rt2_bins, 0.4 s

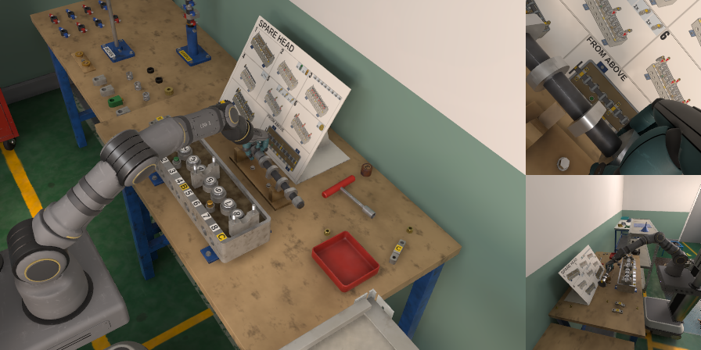R 649 127 71, 0 0 -100, 100 1 0, 4, tips 15 27 103, 14 47 103, 5 39 52. Base. Camera 67 -782 1101, 39 58 -72, 84 -54 2

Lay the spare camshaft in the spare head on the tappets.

0 127 128 128 128 128 128 255 128 128 128 128 128 128 128 128 128 128 128 128
